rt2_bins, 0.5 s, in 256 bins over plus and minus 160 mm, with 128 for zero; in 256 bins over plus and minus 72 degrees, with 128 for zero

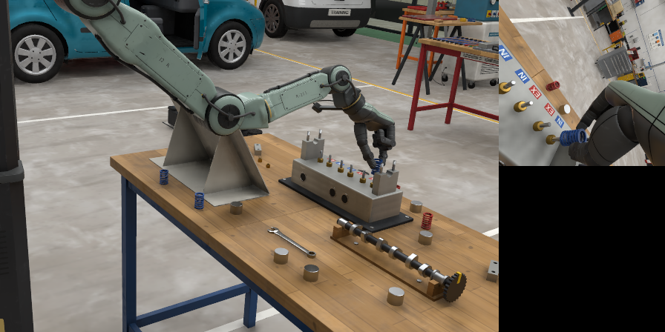R 853 23 1022, 8 -41 -91, 98 19 0, 10, tips 19 34 148, 21 72 150, 8 54 76, -14 52 68. Base. Camera -132 -1195 1549, 41 84 -35, 91 -42 7

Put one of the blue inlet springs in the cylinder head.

0 127 128 109 128 128 128 255 128 128 128 128 128 128 128 128 128 128 128 128 128 128 128
